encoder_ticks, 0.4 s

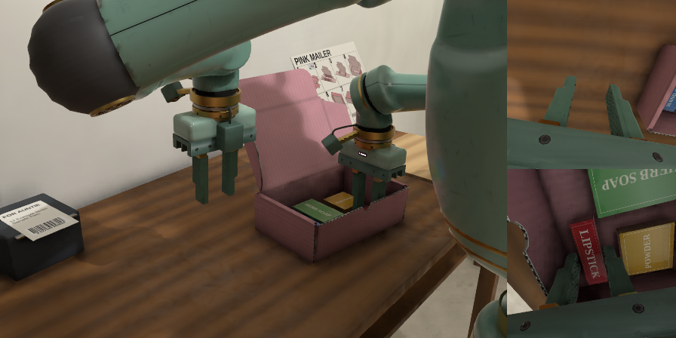R joints 44 6 -77 90 77 -114 14, 337 29 35, 0 0 -100, 99 17 0, 29. L joints 31 70 -49 126 92 -101 92, 335 326 135, 4 2 -100, 17 -99 -1, 36. Torso joints 390. Base. Camera -317 619 463, 81 -44 -38, -48 -88 0
2544,2120,1168,3072,2923,755,2204,29,2405,2840,1486,3486,3090,899,3091,36,390,0,0,2048

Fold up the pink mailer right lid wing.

2594,2151,1192,3165,3044,668,2296,26,2410,2819,1473,3497,3082,878,3125,36,390,0,0,2048
